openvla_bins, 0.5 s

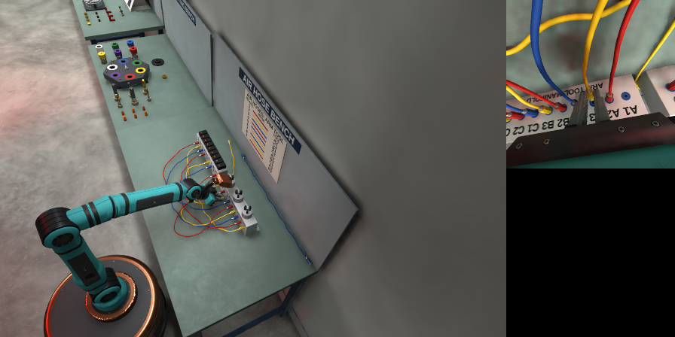R -176 157 1660, 54 27 80, -45 -71 54, 13. Base. Camera 1450, 9 -63 -77

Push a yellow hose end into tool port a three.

135 126 129 128 128 128 20 128 128 128
